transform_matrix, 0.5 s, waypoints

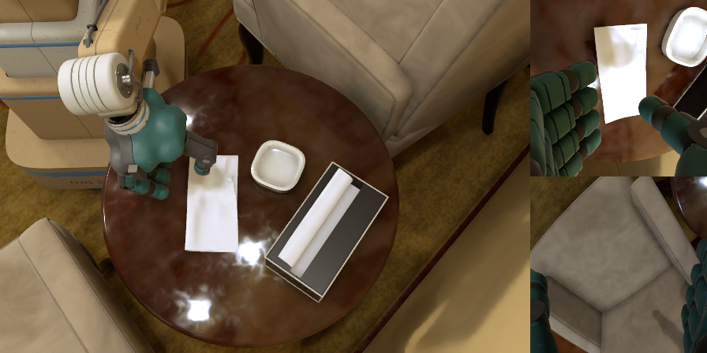R 678 2 981, 0 0 -100, 0 100 0, 156, tips 0 -96 181, 43 93 184, 14 93 184, -14 93 184, -43 93 184. L 469 335 721, 3 23 -97, 7 97 23, 45, tips 0 37 181, 43 -34 183, 14 -34 183, -14 -34 183, -43 -34 183. Camera 806 474 1552, -35 1 -94, 3 100 -1
right matrix: -1.000 0.001 -0.001 0.678 0.001 1.000 -0.002 0.002 0.001 -0.002 -1.000 0.981; gripper: 0.156; thumb: 0.000 -0.096 0.181; index: 0.043 0.093 0.184; middle: 0.014 0.093 0.184; ring: -0.014 0.093 0.184; little: -0.043 0.093 0.184
left matrix: -0.997 0.072 0.032 0.469 0.077 0.970 0.232 0.335 -0.014 0.234 -0.972 0.721; gripper: 0.045; thumb: 0.000 0.037 0.181; index: 0.043 -0.034 0.183; middle: 0.014 -0.034 0.183; ring: -0.014 -0.034 0.183; little: -0.043 -0.034 0.183

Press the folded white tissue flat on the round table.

right matrix: -1.000 0.000 -0.001 0.678 0.000 1.000 -0.002 0.001 0.001 -0.002 -1.000 0.981
left matrix: -0.997 0.074 0.019 0.475 0.076 0.987 0.145 0.297 -0.008 0.146 -0.989 0.728; gripper: 0.046; middle: 0.014 -0.035 0.184; ring: -0.014 -0.034 0.184; little: -0.043 -0.034 0.184
